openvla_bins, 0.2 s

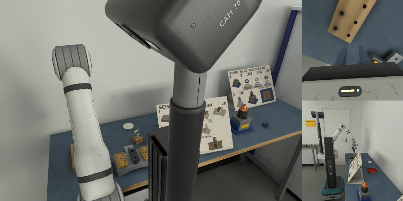R -307 247 1013, 1 88 48, 54 -41 73, 31. Base. Camera 806, 0 -88 -47

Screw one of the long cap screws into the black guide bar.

120 130 127 128 103 115 73 128 128 128
